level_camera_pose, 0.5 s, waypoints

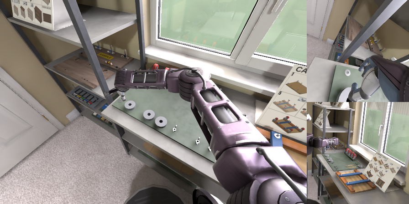R -172 483 459, 1 100 -1, -47 1 88, 23, tips 13 15 90, 14 63 92, 5 37 62, -8 34 55, -18 32 50. Base. Head -15 49. Camera 551, 0 75 66, 100 0 0
R457621365501600499453501588023t500500500i500500500m500500500r500500500l500500500 B500500500 E500500

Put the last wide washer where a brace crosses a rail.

R448621368500600500450500587023l500500499 E501500
